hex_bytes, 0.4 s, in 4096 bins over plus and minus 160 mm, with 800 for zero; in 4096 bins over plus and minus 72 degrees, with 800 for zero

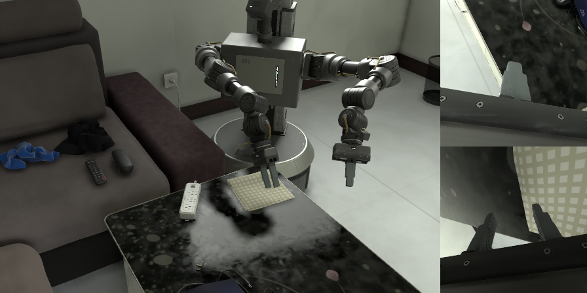R 179 957 1277, 25 79 -56, -32 61 72, 56. L 408 869 1169, -13 64 -75, -99 -7 12, 0. Camera 1026, 0 53 85, 100 0 0

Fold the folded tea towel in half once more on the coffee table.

8387E248E8037FC7E051A800801800800800800FEC
